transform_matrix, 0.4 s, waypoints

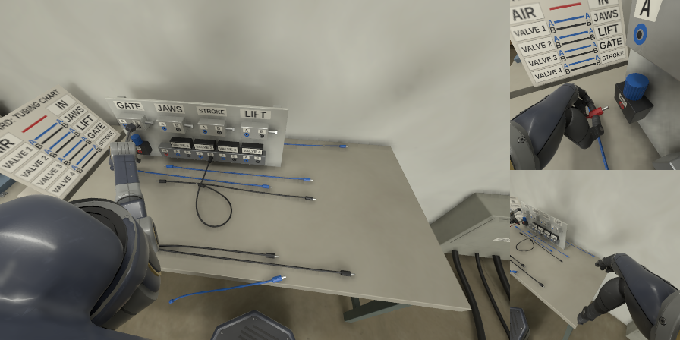R 378 -482 1271, 1 45 -90, 82 51 26, 96, tips 15 -12 123, 21 106 124, 4 106 125, -13 107 122, -28 104 102. L 424 753 903, 46 15 -88, 31 -95 0, 2, tips 19 -35 105, 19 -57 107, 6 -45 63, -10 -43 56, -22 -42 51. Base. Head 25 48. Camera 104 34 1513, 61 28 -74, 42 -91 0
right matrix: -0.573 0.819 0.008 0.378 0.736 0.511 0.445 -0.482 0.361 0.261 -0.895 1.271; gripper: 0.096; thumb: 0.015 -0.012 0.123; index: 0.021 0.106 0.124; middle: 0.004 0.106 0.125; ring: -0.013 0.107 0.122; little: -0.028 0.104 0.102
left matrix: 0.832 0.309 0.461 0.424 0.273 -0.951 0.145 0.753 0.483 0.005 -0.876 0.903; gripper: 0.002; thumb: 0.019 -0.035 0.105; index: 0.019 -0.057 0.107; middle: 0.006 -0.045 0.063; ring: -0.010 -0.043 0.056; little: -0.022 -0.042 0.051
base: 0.000 0.000 0.000
head: 0.437 0.837

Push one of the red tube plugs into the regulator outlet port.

right matrix: -0.574 0.819 0.008 0.377 0.736 0.511 0.445 -0.482 0.360 0.261 -0.895 1.271
left matrix: 0.831 0.314 0.459 0.430 0.274 -0.949 0.154 0.755 0.484 -0.003 -0.875 0.900; gripper: 0.000; thumb: 0.020 -0.049 0.098; index: 0.022 -0.044 0.099; middle: 0.006 -0.045 0.062; ring: -0.011 -0.043 0.055; little: -0.022 -0.043 0.050
